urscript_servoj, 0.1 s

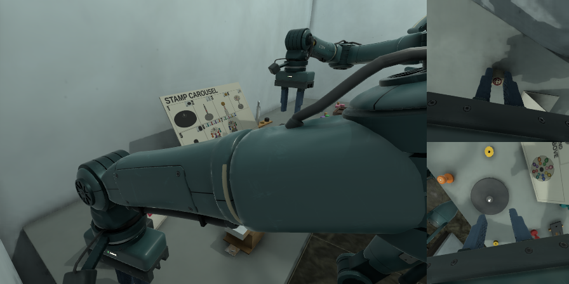R joints 80 55 -73 118 -91 100 1, 398 -223 201, 0 0 -100, 87 -49 0, 40. L joints 77 38 -98 50 -88 71 -78, 583 360 24, 0 -1 -100, 100 -1 0, 19. Torso joints 431. Base. Camera 373 534 374, 35 -86 -37, -93 -37 -2
servoj([1.3914, 0.9653, -1.2780, 2.0584, -1.5958, 1.7476, 0.0168]) # right
rq_move(162) # right
servoj([1.3452, 0.6587, -1.7045, 0.8691, -1.5275, 1.2455, -1.3696]) # left
rq_move(211) # left
set_torso([0.431])
set_base([0.000, 0.000, 0.0000])

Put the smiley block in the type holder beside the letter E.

servoj([1.3914, 0.9662, -1.2778, 2.0597, -1.5957, 1.7473, 0.0171]) # right
servoj([1.3661, 0.6736, -1.7040, 0.8975, -1.5296, 1.2641, -1.3567]) # left
rq_move(237) # left
